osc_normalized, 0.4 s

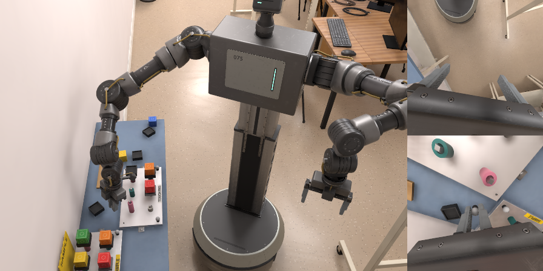R 566 -411 72, 15 -6 -99, 36 93 0, 16. L 465 351 371, 0 0 -100, 0 100 0, 110. Base. Camera 1271 253 1359, -67 -26 -70, -38 93 2

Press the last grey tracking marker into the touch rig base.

[0.127, 0.286, -0.082, -0.002, 0.000, 0.101, 0.99, 0.000, 0.000, 0.000, 0.000, 0.000, 0.000, -1.00, 0.000, 0.000, 0.000]
